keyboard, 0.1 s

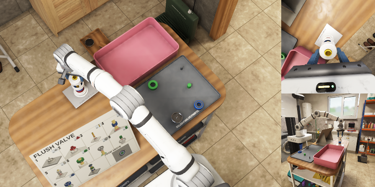R -326 1479 682, 0 100 0, -98 0 17, 58. Base. Camera 1654, -1 93 38, 100 2 0

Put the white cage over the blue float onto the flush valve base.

> f10 x10
